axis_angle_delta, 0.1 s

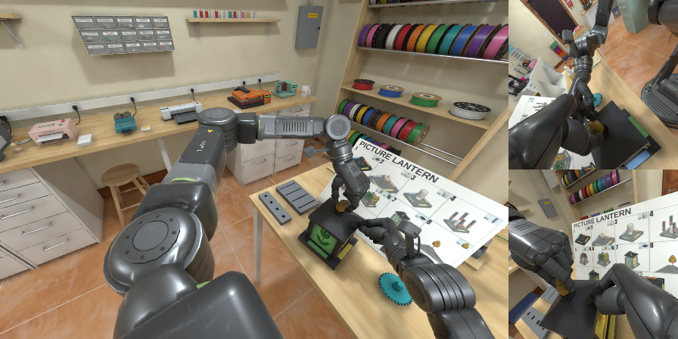R 463 194 1014, -9 82 -56, 99 12 2, 0, tips 9 56 118, 19 40 122, 6 46 68, -10 42 60, -22 40 54. L 454 246 1053, 1 0 -100, 0 100 0, 10, tips 16 -30 124, 15 -66 125, 6 -45 63, -10 -42 56, -22 -42 51. Base. Head 57 38. Camera 40 73 1475, 42 66 -62, 84 -54 0

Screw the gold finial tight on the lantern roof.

right position: -0.2 0.3 -0.8; rotation: -0.33 0.89 0.33 0.9; thumb: 0.6 -0.5 0.4; index: -0.1 0.1 0.1; middle: 0.0 -0.2 0.2; ring: 0.0 -0.1 0.2; little: 0.0 -0.1 0.2
left position: 0.0 0.0 0.0; rotation: -0.01 0.01 -1.00 21.1; gripper: 0.0; thumb: -0.1 -0.7 -0.2; index: 0.1 0.9 -0.2; middle: 0.0 0.0 0.0; ring: 0.0 0.0 0.1; little: 0.0 0.0 0.0
base: 0.0 0.0 0.0
head: -0.1 0.0
